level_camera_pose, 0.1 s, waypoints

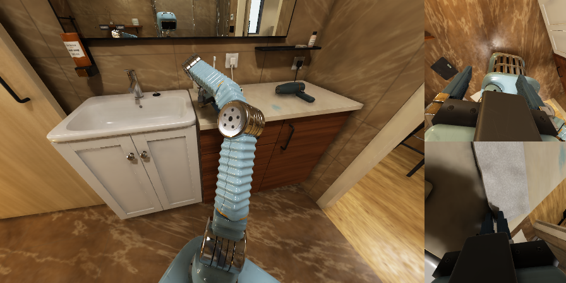R 43 308 625, 51 85 11, 86 -50 -11, 12. L -492 277 -22, 0 100 0, 52 0 85, 94. Camera 1169, 0 63 78, 100 0 0
R511577406551585511586450489012 L377569245500600500552500585094

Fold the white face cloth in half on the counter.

L377569244500600500552500585094
